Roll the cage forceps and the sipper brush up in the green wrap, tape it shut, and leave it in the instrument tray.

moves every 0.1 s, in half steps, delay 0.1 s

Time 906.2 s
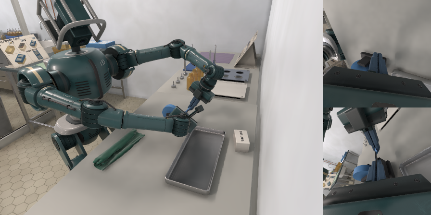C529 R523623456518532593574557465002e440589404 L530627475454588513568544441001e520565532

L500494508504490496500
L500494506504490499500
L498494507503492500500
L498494507501492499500
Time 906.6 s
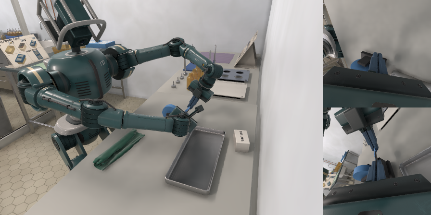C529 R523623456518533593574557465002e440589404 L530626476454588512572545447001e519564534

L498494507503492497500
L497494506504492499500
L497492506504494499500
L497494506501494499500
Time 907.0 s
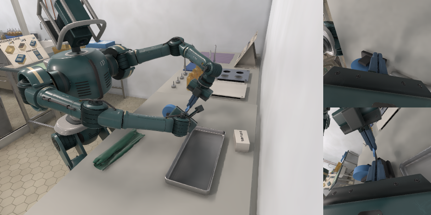C529 R523623456518532593574557465002e440589404 L529624477455589512576545453001e519563535

L497494506501494499500
L497496506503492500500
L497494506504492499500
L497494506503492497500
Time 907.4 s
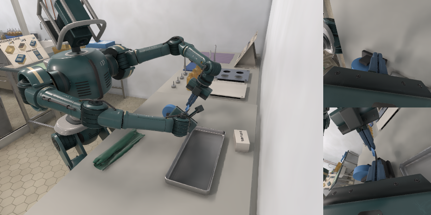C529 R523623456518532593574557465002e440589404 L528624477455589511578545457001e519563537

L497496503501494499500
L497498503
hold
hold
hold
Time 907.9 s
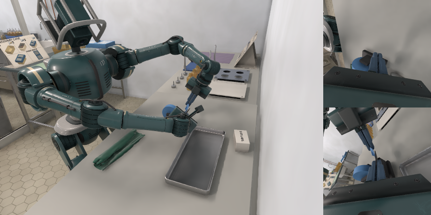C529 R523623456518532593574557465002e440589404 L528623478455589510580545459001e518562538

L501498504
L503498506
L501498507
L501498507
L501498507
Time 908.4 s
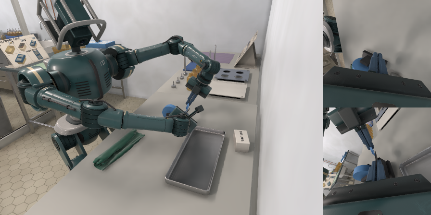C529 R523623456518532593574557465002e440589404 L528623479455589510580545459001e518562539

L501498507
L501498507
L501498507
L501498507
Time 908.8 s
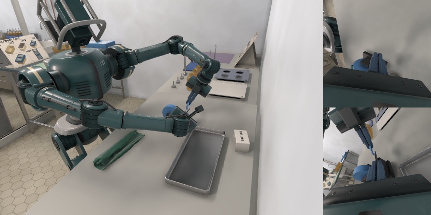C529 R523623456518532593574557465002e440589404 L528622481455589510580545459001e518562540

L501498507
L501498507
L501498507
L500498508
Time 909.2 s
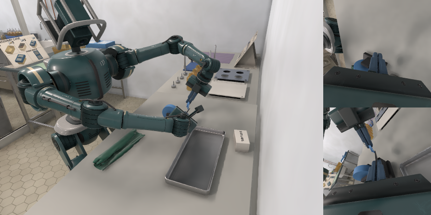C529 R523623456518532593574557465002e440589404 L529622482455589510580545459001e518562541

L500498508
hold
L501498501
hold
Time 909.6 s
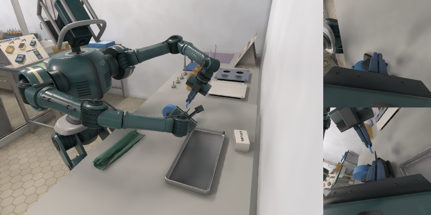C529 R523623456518532593574557465002e440589404 L529622483455589510580545459001e518562542

hold
hold
hold
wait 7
R501500501499500499514
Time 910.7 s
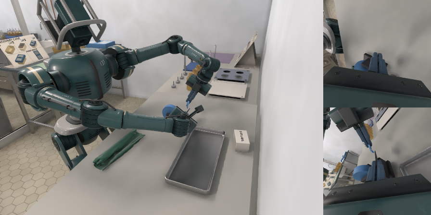C529 R523623456518532593574557465002e440589404 L529622483455589510580545459001e518562542

R503500503499500499505
R503500503497500500507
R501502499
hold
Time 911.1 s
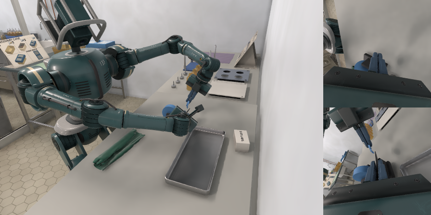C529 R524623457518533593575557465010e440589405 L529622483455589510580545459001e518562542

R501502499500502500500
R501500499500502500504
hold
R499498493 L500494500499502499500
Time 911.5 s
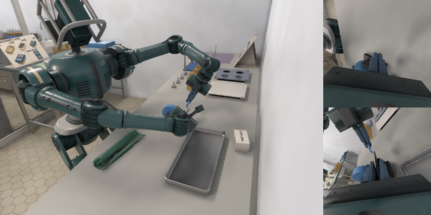C529 R524623457519533592574557464014e440589404 L529622483455589510580545459001e518562542

R495496483 L496480498497506497500
R493492474 L493466498494510497500
R492492470 L493458498494514497500
R493494469 L494458500494514497500
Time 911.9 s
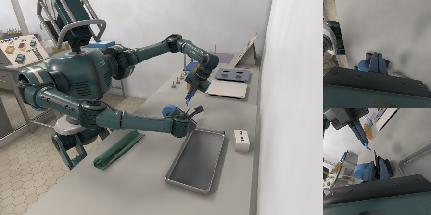C529 R523622452519533592574557464014e438588401 L528616483458590510578542453001e517560543

R493494471e498490489 L494460497494514497500
R492492470 L494460497493514498500
R492492470 L493462495493514498500
R489492473500500497505 L488468487493516498500
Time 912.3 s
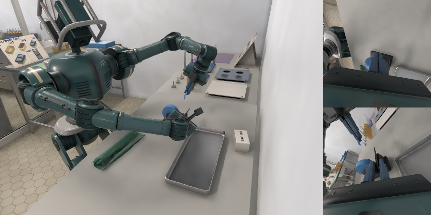C529 R521621446519533592574557464014e437586398 L527607482460591510573538443001e516558544

R483490475499502493500 L482480468490520495500
R474488478498502489503 L477490454489526494500
R471486477496504487500 L474494448487528495500e502486469
R471486477495504486500 L474496448487528495500e500486467
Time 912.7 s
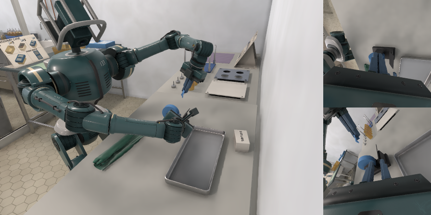C529 R516618440524533591578550461017e430583389 L522604473466593509562530427001e516556539

R473486476497504484500 L476496449486526494500e500488470
R471488475498504486504 L474496448486526494500
R472488475496504487500 L474496448486526494500
R473488476496502487500 L474496448487526495500
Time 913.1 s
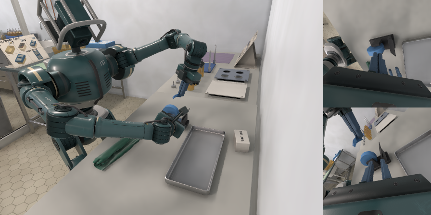C529 R510616436529533590581541458021e421581379 L517604463471595507550521416001e516553532

R473486476498502486500 L476492446487526495500
R473486476498504486503 L476492446487526495500
R472486475496504487500 L474492445486528494500
R473488476496504487500 L476496449486526494500
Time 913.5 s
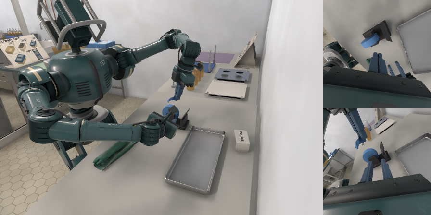C529 R505613431535532588583532455024e413580373 L512602452476597504533512406001e516552524

R473494479496504487500 L478498452487522495500
R473500479496502487500e461496478 L479502457489520497500
R473500479498502489500 L478502458490520495500
R471498477498502489500 L478500458490520495500
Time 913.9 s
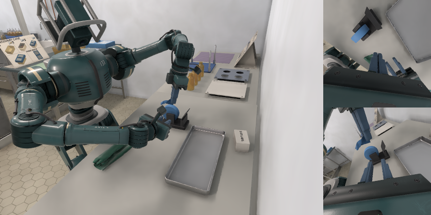C529 R498612426540530586585522452024e404579368 L507602441480598499516502401001e515552517

R471498477498504489500 L479500457490520495500
R471498477498504489500 L479502457490522495500
R473498479498502489500 L478502455490522495500
R474498480496502487500 L480500454489520497500
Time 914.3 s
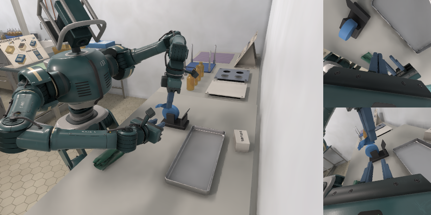C529 R493612422544528585585515450024e396581365 L503602433482598496502496400001e514552510

R474500480496504487500 L480502454489520497500
R471500480498504489500 L479502457490520495500
R470500479498502489500 L478502458490520495500
R471498480498502489500 L478502458490520495500
